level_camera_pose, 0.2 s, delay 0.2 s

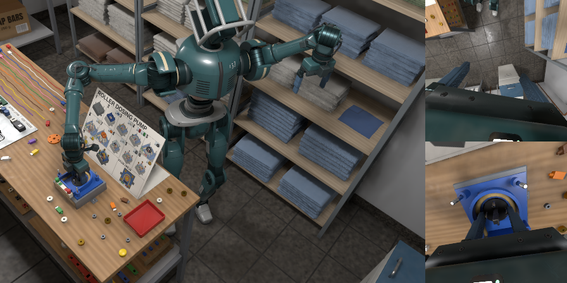R -387 1264 939, 0 100 0, 76 0 -65, 49. L 460 816 1092, 0 100 0, 92 0 40, 110. Base. Camera 2206, 9 72 69, 99 -12 0
R403816485500600500576500435049 L615704523500600500592500540110 B500500500

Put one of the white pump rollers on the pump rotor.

R403816485500600500576500435064
